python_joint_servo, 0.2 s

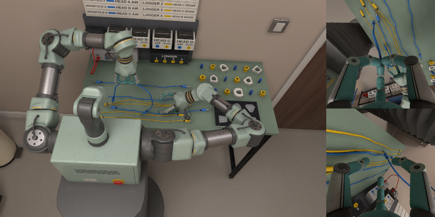R joints 60 78 -72 122 139 -62 -47, 357 -222 943, 0 77 -64, 0 64 77, 59, tips 0 -37 147, 32 19 147, -32 19 146. L joints 110 4 -76 102 -111 125 59, 355 -56 1135, 0 1 -100, 100 1 0, 1, tips 0 11 133, 5 -4 133, -7 -4 132. Torso joints 354. Base. Camera -339 -192 2035, 53 -2 -85, 3 -100 5
right.servo_j([1.051, 1.370, -1.263, 2.134, 2.427, -1.080, -0.821])
right.gripper.move(0.059)
right.move_thumb(0.000, -0.037, 0.147)
right.move_index(0.032, 0.019, 0.147)
right.move_middle(-0.032, 0.019, 0.146)
left.servo_j([1.921, 0.078, -1.322, 1.786, -1.933, 2.186, 1.027])
left.gripper.move(0.001)
left.move_thumb(0.000, 0.011, 0.133)
left.move_index(0.005, -0.004, 0.133)
left.move_middle(-0.007, -0.004, 0.132)
torso.move(0.354)
base.move(0.000, 0.000, 0.000)

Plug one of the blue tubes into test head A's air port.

right.move_thumb(0.000, -0.038, 0.147)
left.servo_j([1.920, 0.080, -1.322, 1.787, -1.934, 2.185, 1.028])
left.gripper.move(0.000)
left.move_thumb(0.000, 0.007, 0.130)
left.move_index(0.000, 0.000, 0.129)
left.move_middle(-0.003, -0.002, 0.130)
